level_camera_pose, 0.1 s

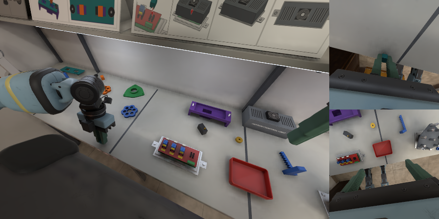R 277 167 64, 0 100 0, 92 0 -39, 110. L -246 401 196, -11 95 -31, 94 1 -33, 14. Base. Head 23 49. Camera 426, 0 75 66, 100 0 0
R569542266500600500592500461110 L438600299489595469594501467014 B500500500 E500500

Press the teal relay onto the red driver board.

L441595299489595470594501467007
